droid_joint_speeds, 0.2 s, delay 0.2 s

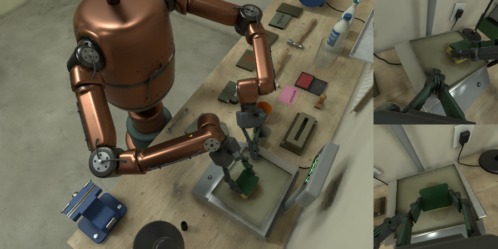R joints 53 47 -36 94 -139 81 46, 711 -215 1053, 61 -4 -79, -6 -100 0, 78. L joints 76 35 -73 78 -110 41 19, 694 -85 1029, 49 -49 -72, -70 -72 1, 0. Torso joints 495. Camera 777 -617 1979, -34 44 -83, 83 56 -4

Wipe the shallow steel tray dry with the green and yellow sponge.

[-0.23, 0.27, 0.08, 0.78, 0.14, 0.21, 0.26, 0.44, 0.00, 0.00, 0.00, 0.00, 0.00, 0.00, -0.01, 1.00, 0.000]
